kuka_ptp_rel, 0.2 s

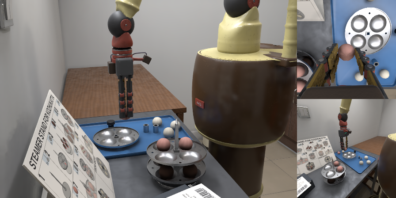R joints -4 16 41 98 0 24 12, 520 32 155, 1 0 -100, -14 -99 0, 38. Torso joints 362. Camera 799 912 490, -37 -88 -31, -92 39 -2

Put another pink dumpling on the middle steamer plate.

PTP_REL {A1 -4.66, A2 -3.39, A3 1.43, A4 4.30, A5 0.03, A6 -2.45, A7 3.96}
GRIP(33.9)
